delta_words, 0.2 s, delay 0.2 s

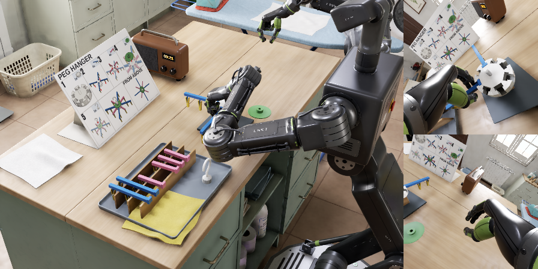R 265 941 1892, -13 97 -22, -92 -3 39, 15, tips 15 31 125, 24 62 125, 6 62 125, -10 41 66, -21 39 59. L 61 1063 1547, -7 100 -1, 85 6 -52, 18, tips 15 -31 124, 24 -63 125, 6 -63 125, -10 -41 61, -21 -39 55. Base. Camera 1162, 0 60 80, 100 0 0

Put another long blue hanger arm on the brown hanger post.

R right 0 tipaway 0 open 1t500500500i500500500m500500500r500500500l500500500 L up 10 open 1t500501501i500500501m500499501r500501505l500500503 B500500500
